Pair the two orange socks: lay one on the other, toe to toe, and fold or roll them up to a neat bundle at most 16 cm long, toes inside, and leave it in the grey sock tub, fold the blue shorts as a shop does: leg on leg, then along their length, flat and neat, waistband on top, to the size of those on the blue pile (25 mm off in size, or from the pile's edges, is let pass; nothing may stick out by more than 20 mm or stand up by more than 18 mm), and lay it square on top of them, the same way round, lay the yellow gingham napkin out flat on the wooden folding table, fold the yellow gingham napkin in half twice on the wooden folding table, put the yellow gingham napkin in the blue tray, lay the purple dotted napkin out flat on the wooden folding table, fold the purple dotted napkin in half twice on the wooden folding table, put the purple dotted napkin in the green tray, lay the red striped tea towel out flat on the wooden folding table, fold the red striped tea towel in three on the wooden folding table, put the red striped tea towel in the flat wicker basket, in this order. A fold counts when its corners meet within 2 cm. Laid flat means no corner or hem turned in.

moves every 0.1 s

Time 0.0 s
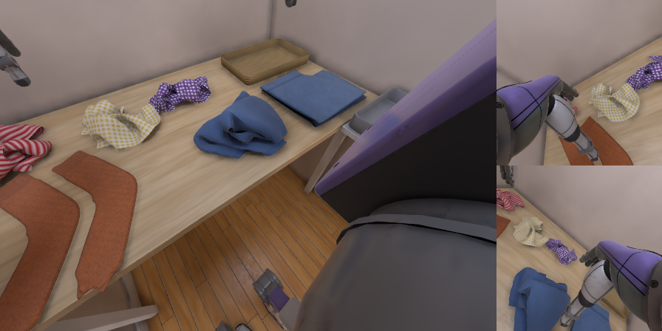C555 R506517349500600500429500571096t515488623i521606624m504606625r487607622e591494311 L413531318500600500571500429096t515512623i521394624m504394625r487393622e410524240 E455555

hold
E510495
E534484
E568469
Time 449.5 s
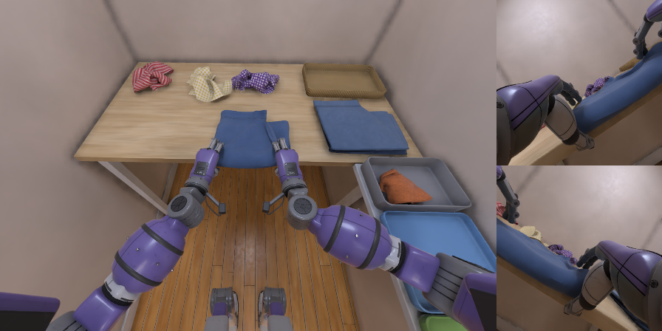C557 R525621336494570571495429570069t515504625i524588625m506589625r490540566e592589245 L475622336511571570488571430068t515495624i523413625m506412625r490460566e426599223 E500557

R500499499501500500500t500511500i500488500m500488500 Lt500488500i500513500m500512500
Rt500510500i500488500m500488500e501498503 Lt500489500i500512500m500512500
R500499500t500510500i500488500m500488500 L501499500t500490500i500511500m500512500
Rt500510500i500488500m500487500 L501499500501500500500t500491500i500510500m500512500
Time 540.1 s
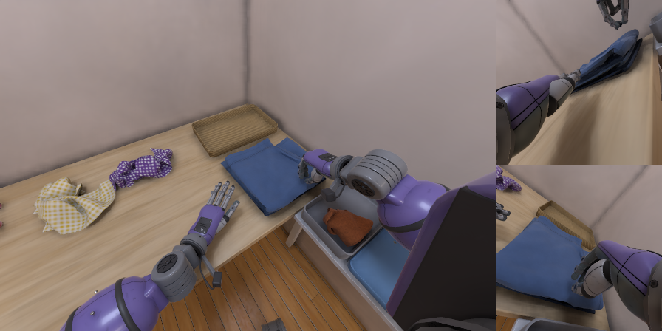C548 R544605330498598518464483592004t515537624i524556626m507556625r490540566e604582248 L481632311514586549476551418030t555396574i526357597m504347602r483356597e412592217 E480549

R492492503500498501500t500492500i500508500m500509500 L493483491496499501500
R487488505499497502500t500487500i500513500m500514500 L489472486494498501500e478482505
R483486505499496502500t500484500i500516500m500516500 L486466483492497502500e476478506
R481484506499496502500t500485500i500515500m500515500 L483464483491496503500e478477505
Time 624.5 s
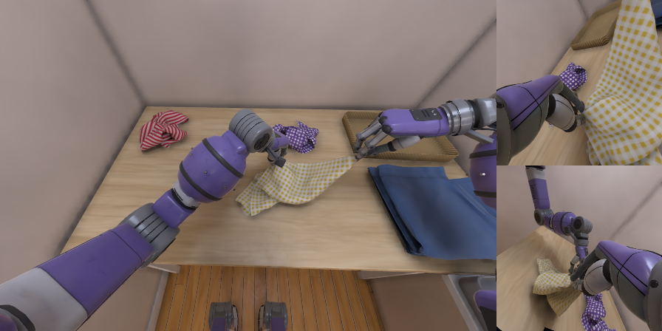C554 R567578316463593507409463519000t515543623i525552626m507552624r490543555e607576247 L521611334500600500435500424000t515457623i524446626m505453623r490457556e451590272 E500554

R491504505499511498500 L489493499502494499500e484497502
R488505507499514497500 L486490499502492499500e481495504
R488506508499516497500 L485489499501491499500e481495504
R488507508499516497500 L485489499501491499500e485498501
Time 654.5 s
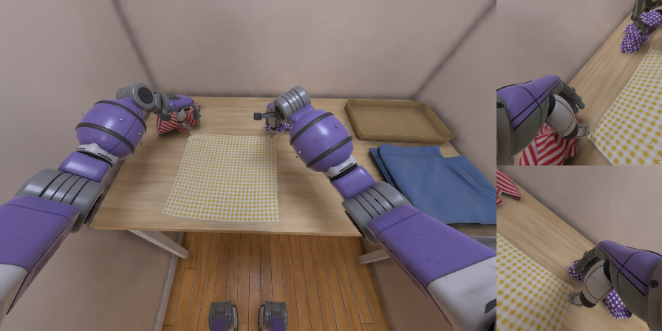C554 R521611371499600509495491599045t515517624i524577625m506577625r490540566e563582281 L447611380509598516452518414036t515478625i523428626m506428626r490460566e419572280 E500554

R500496489504501500500t500483500i500517500m500517500 L498496481501486499500t500517500i500483500m500483500e486514477
R500496488504502500500t500482500i500517500m500517500 L498496481501486500500t500518500i500483500m500483500e489514479
R500495489503502500500t500486500i500513500m500514500 L499495482501486500500t500518500i500483500m500483500
R500497489503501500500m500508500 L499497482500486500500t500513499i500488499m500487499
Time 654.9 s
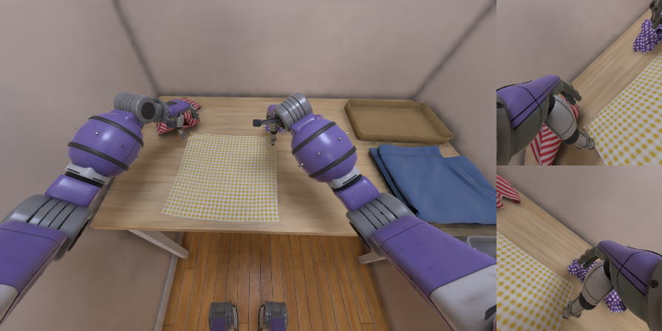C554 R521609367500599515497485599090t515494625i524600626m507599626r490540566e565585276 L446610372505598519471520406082t515502625i523404626m506405626r490460566e414578271 E500554

R500495490504501500500 L498495483500486499500i500494499
R501496489503502500500 L498496483500486499500
R500497491503501500500 L499497485501488500500
R500498494 L500498490501492500500
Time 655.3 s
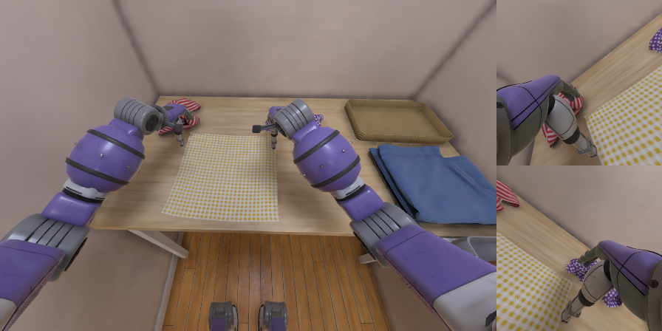C554 R522607363500598520499480598095t515492624i524602626m507602626r490540566e567588272 L445608365502598521491521403095t515508624i523398625m506398625r490460566e413582264 E500554

L500499495500496500500
hold
R500501500500501500500
Re503498501
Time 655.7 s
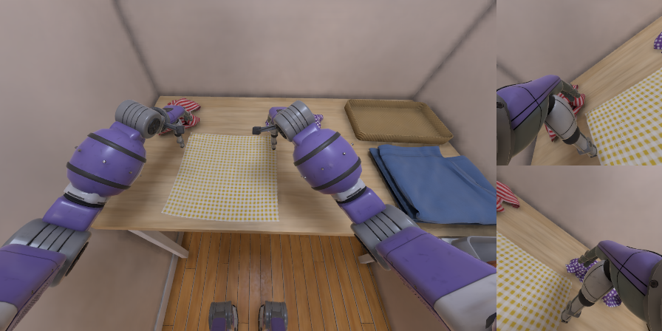C554 R522607362500598521499479598095t515492624i524602626m507602626r490540566e567588272 L445607364501598521494521402095t515508624i523398625m506398625r490460566e413583263 E500554

R500500500500500500500
hold
R500500500
Le511508499
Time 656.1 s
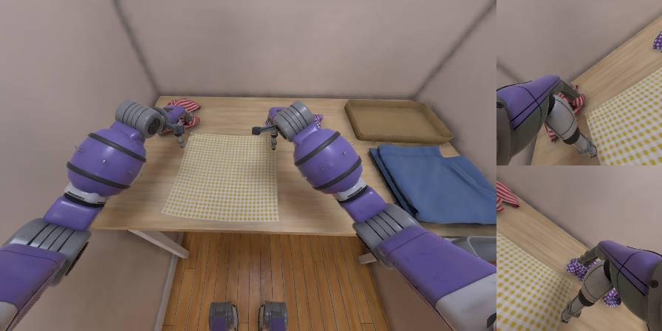C554 R521607362500598521499479598095t515492624i524602626m507602626r490540566e568587272 L445607364501598521494521402095t515508624i523398625m506398625r490460566e413583263 E500554

Le524517497
L501500500e531519497
Le534518498
Le536516499
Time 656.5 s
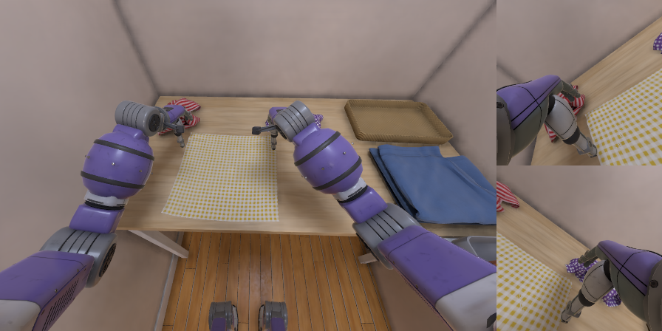C554 R522607362500598521499479598095t515492624i524602626m507602626r490540566e568587272 L445607364502598521494521402095t515508624i523398625m506398625r490460566e425590262 E500554

Le536513499
L500500500e530508500
Le516504500
hold
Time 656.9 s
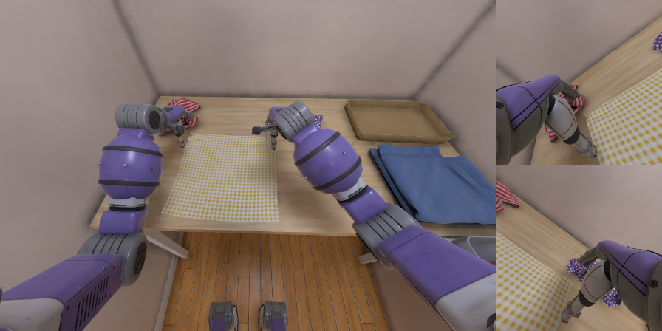C554 R521607362500598521499479598095t515492624i524602626m507602626r490540566e568587272 L445607364502598521494521402095t515508624i523398625m506398625r490460566e437594262 E500554

L499500500
hold
hold
Re493505496
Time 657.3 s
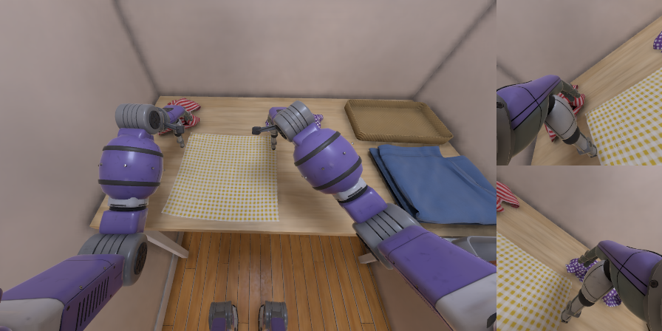C554 R522607362500598521499479598095t515492624i524602626m507602626r490540566e568587272 L445607364501598521494521402095t515508624i523398625m506398625r490460566e437594262 E500554

Re482511492
Re475514489
Re471513488
Re471511489
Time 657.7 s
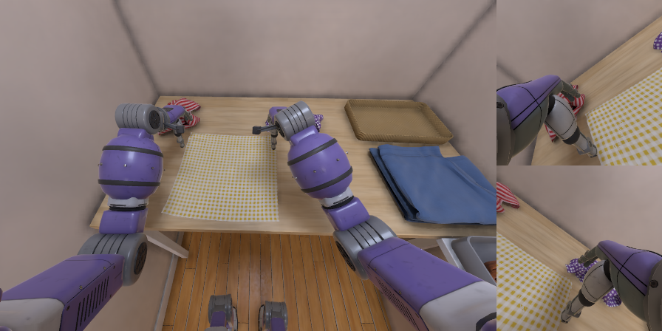C554 R521607362499598521499479598095t515492624i524602626m507602626r490540566e559592268 L445607364501598521494521402095t515508624i523398625m506398625r490460566e437594262 E500554

hold
hold
hold
B496500500
B486502500
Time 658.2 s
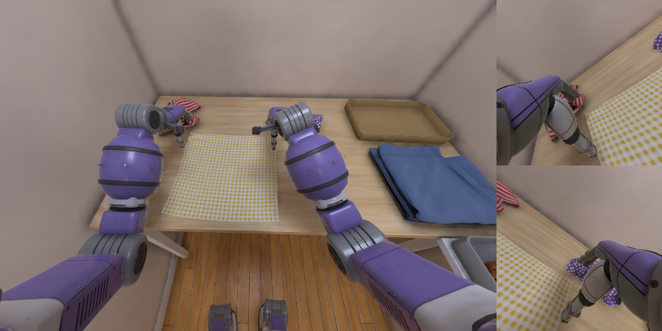C554 R521607362500598521499479598095t515492624i524602626m507602626r490540566e554594266 L445607364501598521494521402095t515508624i523398625m506398625r490460566e437594262 E500554

B472504500
B458505500
B447506500
B442507500
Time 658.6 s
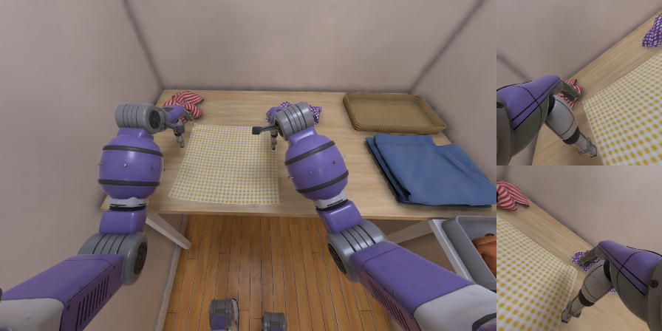C554 R522607362500598521499479598095t515492624i524602626m507602626r490540566e555594267 L445607364501598521494521402095t515508624i523398625m506398625r490460566e437594262 E500554

B440508501
B444507501
B451506500
B463504500
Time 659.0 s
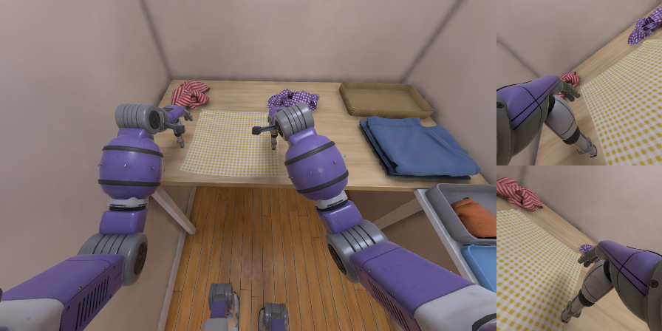C554 R522606362500598521499479598095t515492624i524602626m507602626r490540566e555594268 L445607364501598521494521402095t515508624i523398625m506398625r490460566e437594263 E500554

B476503500
hold
hold
hold
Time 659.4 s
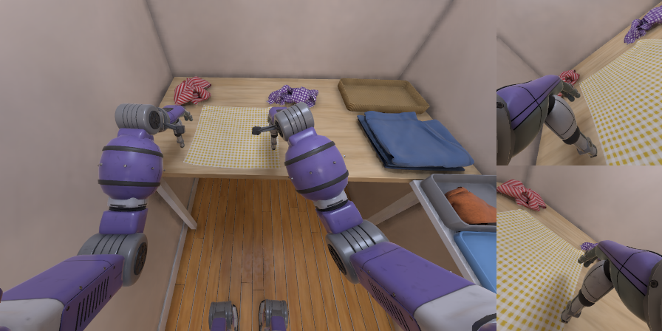C554 R522607362500598521499479598095t515492624i524602626m507602626r490540566e555594267 L445607364501598521494521402095t515508624i523398625m506398625r490460566e437594262 E500554

hold
hold
hold
hold
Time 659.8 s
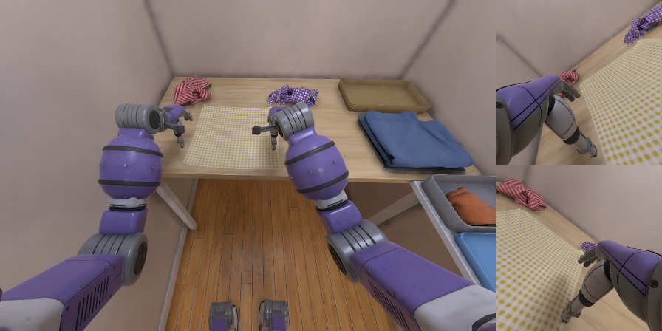C554 R522607362500598521499479598095t515492624i524602626m507602626r490540566e555594267 L445607364501598521494521402095t515508624i523398625m506398625r490460566e437594262 E500554

hold
hold
R501502490502500500500t500497499i500503499m500504500e510503493 L500502491501499500500t500502500i500498500m500499500
R501504479503500500500e521506485 L500505481503499500500t500503499i500497499m500497500
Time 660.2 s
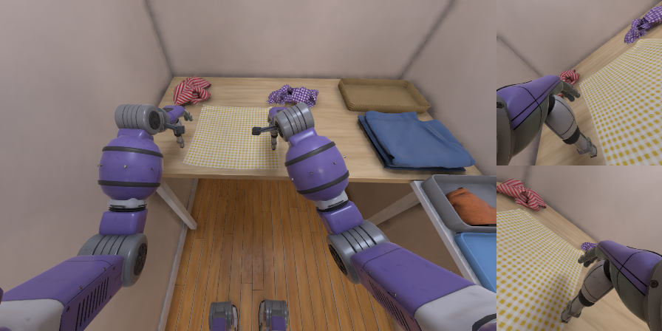C554 R522607360500598522499478598096t515491624i524602625m507603626r490540566e556594265 L445608362501598521495521402096t515509624i523397625m506398625r490460566e437595261 E500554

R501507467505500500500t500497499e526510473 L501507470505498500500e496515464
R502509458506500500500e522514461 L500508462506497500500e488514454
R502511454506500500500e517514454 L501509459507497500500e490512449
R501511456506500500500 L502511460507497500500
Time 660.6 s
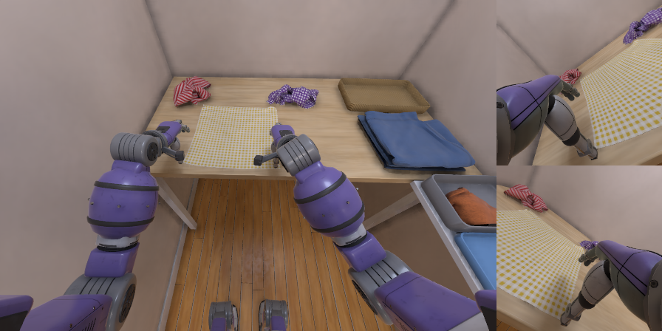C554 R523611344500595530499470595096t515489623i524604625m507606626r490540566e566599250 L445611348500595530498530405096t515511623i523396624m506395625r490460566e434601242 E500554

R501512464505499500500 L501512467505498500500
R502514474504500500500 L501514477503499500500
R501517485502500500500 L501517487502499500500
R500518495 L501518495
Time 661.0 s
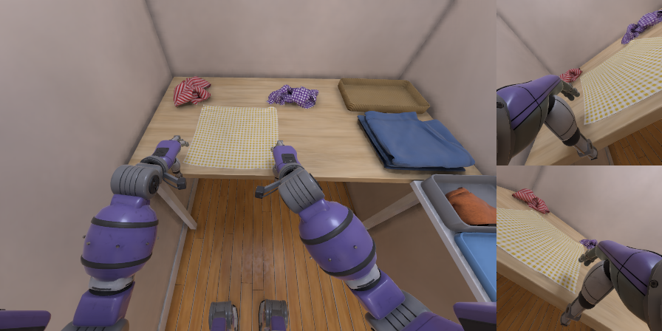C554 R523616332500593536499464593096t515489623i524605625m507606626r490540566e569602236 L446616337499593536501536407096t515511623i523395624m506395625r490460566e436603227 E500554

R500519499 L501519499
R500518500 L500518501
R500515500 L500515500
R500511500 L500511499
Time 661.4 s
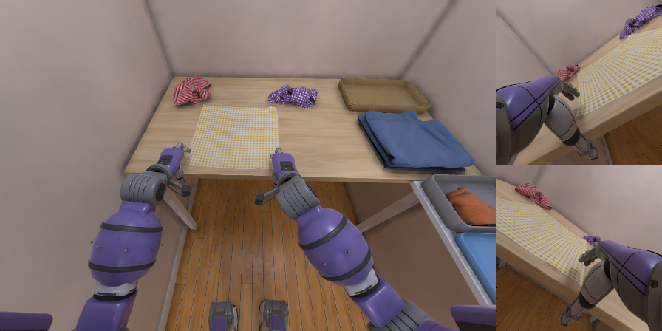C554 R523624332500593536499464593096t515489623i524605625m507606626r490540566e569602233 L446624337499593536501536407096t515511623i523395624m506395625r490460566e437603225 E500554

L500506499
hold
R500500500
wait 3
L500500501
L500499501
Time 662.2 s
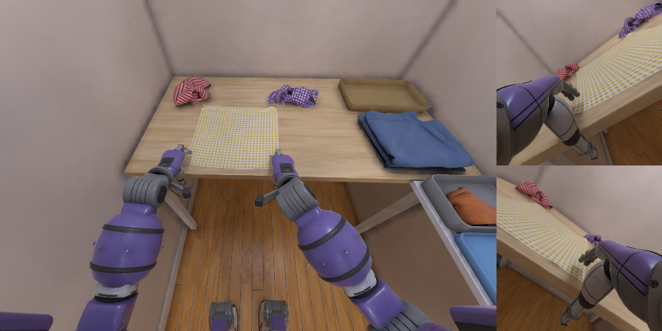C554 R523625332500593536499464593096t515489623i524605625m507606626r490540566e569602232 L446625337499593536501536407096t515511623i523395624m506395625r490460566e437603224 E500554

R500499501
hold
R500500500
hold
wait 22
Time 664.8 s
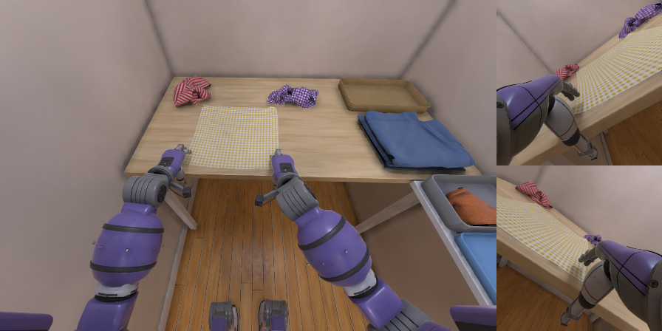C554 R523625332500593536499464593096t515489623i524605625m507606626r490540566e569602232 L446625337499593536501536407096t515511623i523395624m506395625r490460566e437603224 E500554

R500502500 L500502500
R500504501 L500504500
R500506501 L500507500
R500507501 L500508500e495499499
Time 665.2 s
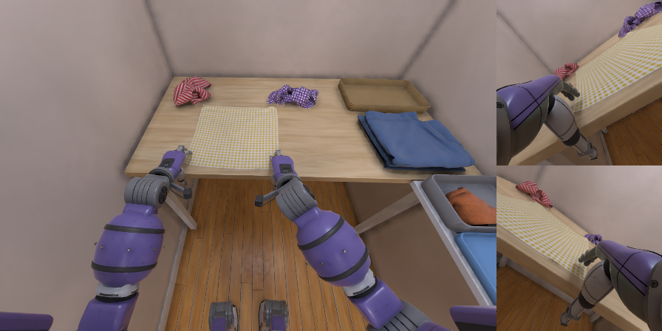C554 R523627332500593536499464593096t515489623i524605625m507606626r490540566e568602232 L446627337499593536501536407096t515511623i523395624m506395625r490460566e437603224 E500554

R501509501 L500509500e494499499
R501509501 L500509500
R501507501 L500506500
R500505501 L500504500
